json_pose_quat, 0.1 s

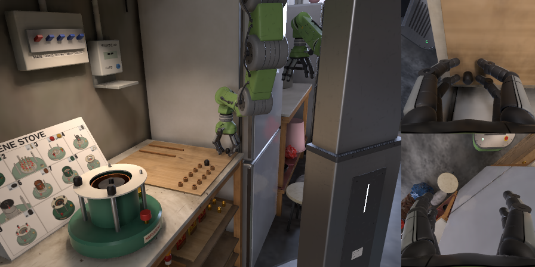R 466 -296 318, 0 0 -100, 0 100 0, 126, tips 18 -74 147, 18 74 147, -18 74 147, -18 -74 147. L 425 133 24, 0 0 -100, 77 64 0, 31, tips 19 24 146, 18 -23 147, -18 -24 147, -18 24 146. Base. Camera -659 726 542, 87 -37 -33, -41 -91 -4
{"right": {"position": [0.466, -0.296, 0.318], "rotation": [0.001, 0.000, -1.000, 0.000], "gripper": 0.126, "thumb": [0.018, -0.074, 0.147], "index": [0.018, 0.074, 0.147], "middle": [-0.018, 0.074, 0.147], "ring": [-0.018, -0.074, 0.147]}, "left": {"position": [0.425, 0.133, 0.024], "rotation": [0.001, -0.423, -0.906, -0.002], "gripper": 0.031, "thumb": [0.019, 0.024, 0.146], "index": [0.018, -0.023, 0.147], "middle": [-0.018, -0.024, 0.147], "ring": [-0.018, 0.024, 0.146]}, "base": [0.000, 0.000, 0.000]}

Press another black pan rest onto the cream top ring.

{"right": {"rotation": [0.001, 0.000, -1.000, 0.001]}, "left": {"rotation": [0.000, -0.423, -0.906, -0.001], "gripper": 0.024, "thumb": [0.019, 0.019, 0.146], "index": [0.018, -0.019, 0.147], "middle": [-0.018, -0.018, 0.147], "ring": [-0.018, 0.018, 0.146]}}
